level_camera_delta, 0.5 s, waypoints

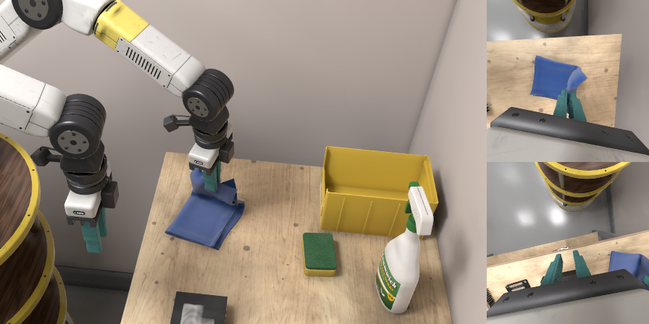R -214 868 715, 0 100 0, 9 0 100, 26. L -14 950 948, 5 99 12, 38 -13 91, 7. Camera 1951, 4 68 73, 100 -5 0

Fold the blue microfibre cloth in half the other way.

R500500500 L481534457518500493499
